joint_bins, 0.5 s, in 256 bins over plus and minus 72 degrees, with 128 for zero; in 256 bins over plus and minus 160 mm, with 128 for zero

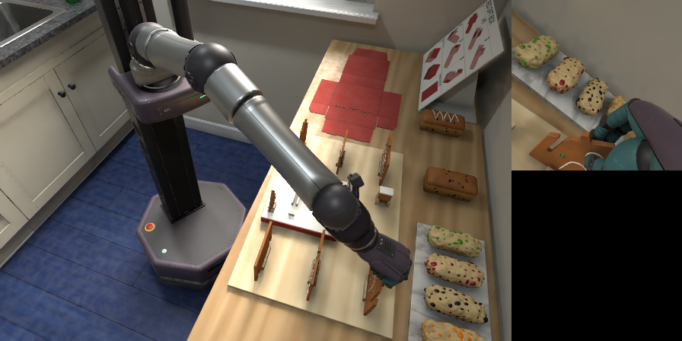R joints 0 75 10 34 22 40 -49, 825 122 951, 5 4 -100, 80 59 6, 0, tips 15 40 123, 23 55 125, 5 55 125, -10 41 58, -21 40 53. Torso joints 755. Base. Camera 930 -264 1612, -55 38 -74, 58 81 -1

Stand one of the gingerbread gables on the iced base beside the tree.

129 96 127 163 131 124 129 0 126 123 131 128 130 129 129 131 130 128 129 127 128 129 127 128 128 128 128
